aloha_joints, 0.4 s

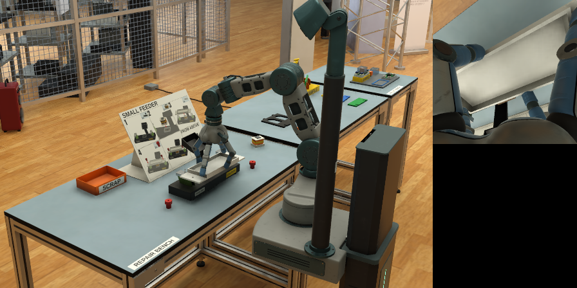R joints 79 -85 19 99 0 62 -5, 480 -129 128, 1 0 -100, 98 17 0, 86, tips 0 -51 156, 112 0 148, 0 54 157, -111 0 149. Torso joints 592. Base. Camera -512 1510 995, 47 -79 -38, -86 -51 0
[1.384, -1.477, 0.327, 1.725, 0.008, 1.084, -0.089, 0.54, 0.000, -0.051, 0.156, 0.112, 0.000, 0.148, 0.000, 0.054, 0.157, -0.111, 0.000, 0.149, 0.592, 0.000, 0.000, 0.000]

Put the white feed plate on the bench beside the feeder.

[1.411, -1.719, 0.337, 1.859, -0.002, 0.945, 0.133, 0.45, 0.000, -0.010, 0.141, 0.109, 0.000, 0.150, 0.000, -0.009, 0.125, -0.109, 0.000, 0.150, 0.591, 0.000, 0.000, 0.000]
